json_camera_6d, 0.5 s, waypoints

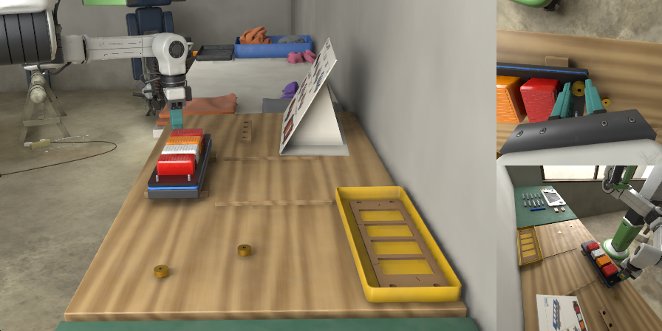R -199 -103 1616, 3 94 35, -24 -33 91, 24. Base. Camera 533, -3 -94 -35
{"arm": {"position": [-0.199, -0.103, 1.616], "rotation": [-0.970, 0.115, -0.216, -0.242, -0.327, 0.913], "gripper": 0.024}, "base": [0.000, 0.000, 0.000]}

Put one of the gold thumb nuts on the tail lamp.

{"arm": {"position": [-0.199, -0.103, 1.616], "rotation": [-0.580, -0.269, 0.769, 0.814, -0.224, 0.535], "gripper": 0.000}, "base": [0.000, 0.000, 0.000]}
